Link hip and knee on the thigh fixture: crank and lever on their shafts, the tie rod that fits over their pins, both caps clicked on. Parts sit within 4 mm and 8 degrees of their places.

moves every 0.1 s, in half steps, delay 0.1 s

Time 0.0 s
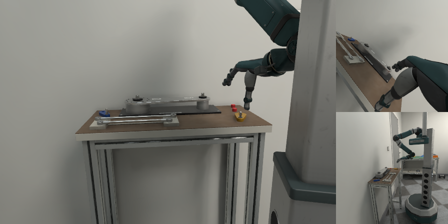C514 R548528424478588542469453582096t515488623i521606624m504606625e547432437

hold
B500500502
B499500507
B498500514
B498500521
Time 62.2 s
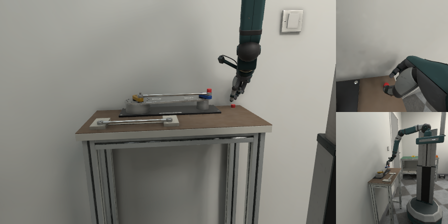C514 R565544491473594519558500581016t515525624i515569626m506544574e559415421

R502500496t500499500
hold
hold
hold
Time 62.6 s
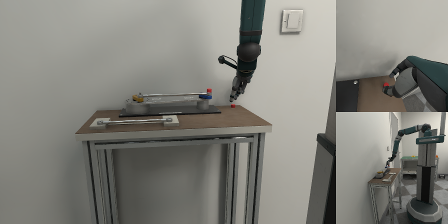C514 R566544491473594520558500581017t515524624i515569626m506544574e559415421

hold
R500506500
R500516500
R500524500
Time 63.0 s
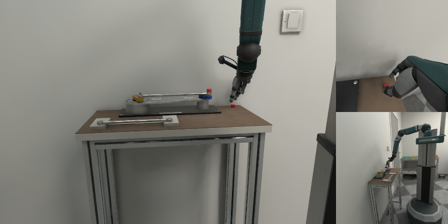C514 R565545491473594520558500581017t515524624i515569626m506544574e559417421

R500526502t500505500i500495500
R500522500
R502514500t500505500i500495500
R502508500t500504500i500494500
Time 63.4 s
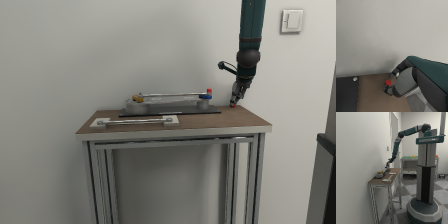C514 R565550491473594519558500581011t515528624i516565626m506544574e559421421

Rt500504500i500494500
Rt500504500i500494500
Rt500501500i500498500
Rt500504499i501495498
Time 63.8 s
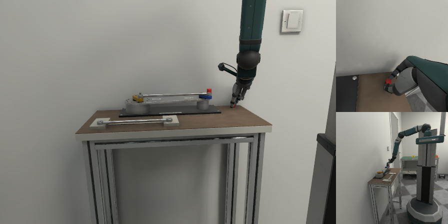C514 R566551491473594520558500581006t515530625i515560626m506544574e559422421

Rt501508497i502491496m500500497
Rt501511497i502489496
Ri501491497m500500497
R500498500m500500497
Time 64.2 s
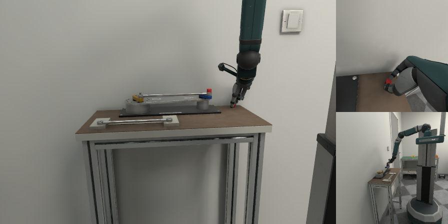C514 R566551491473594520558500581005t515531624i516559625m506544571e559422420

R498486500i501491497m500500497
R496470498m500500497
R486446496500498500500
R470426494500494500500m500500497
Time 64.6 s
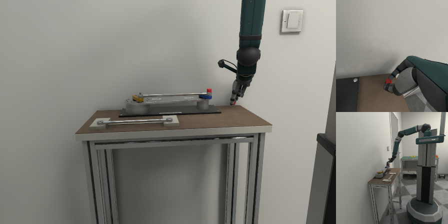C514 R564544491473594520558500582005t515531624i516559625m506544568e558415421

R448422487500490500500
R426432483498488500500
R412448479498484500500m500500497
R402464477500482500500
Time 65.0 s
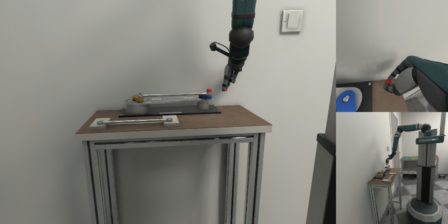C514 R551530487471594517550500586005t515531624i516559625m506544565e551399421

R396476475500482500500
R392484475500480502500
R392492475498480500500
R392494475498480500500
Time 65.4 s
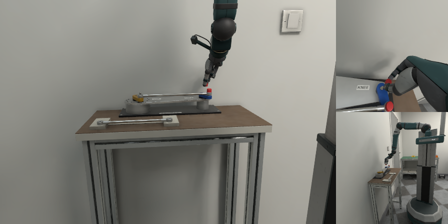C514 R529526481469594513537500593005t515531624i516559625m507544563e539393421

R392494475500480500500
R392494475500478500500
R392494473500478500500
R392494473500478502500
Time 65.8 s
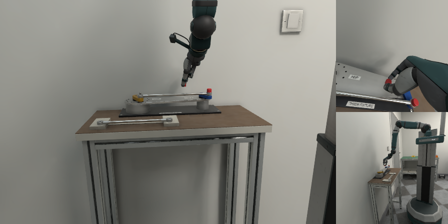C514 R507525475468594507522500598005t515531624i516559625m507544563e526392419

R392494473500480502500
R394494473500480500500
R398496475500480500500
R406498477500482500500
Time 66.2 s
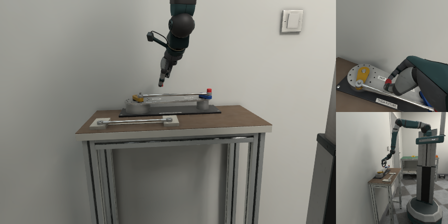C514 R486524469467594502507500600005t515531624i516559625m507544563e513391415

R422504481500484500500
R442510483500488500500
R462514490
R480512496500498502500
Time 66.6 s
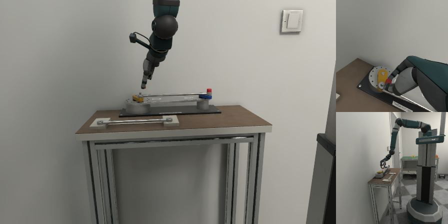C514 R473525466467594499498500600005t515531624i516559625m507544563e506393413

R492508498
hold
hold
hold
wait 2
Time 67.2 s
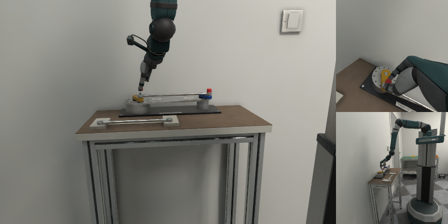C514 R472526466466594499498500600005t515531624i516559625m507544563e506394413

hold
R498502500
R498506500
R496510500500498500500
R498510500
R500508500
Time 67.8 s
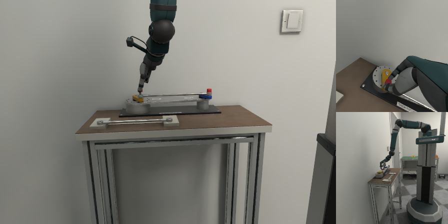C514 R471528466466594499497500600005t515531624i516559625m507544563e505396413

R502508500500500500500
R500506500
R500504500
hold
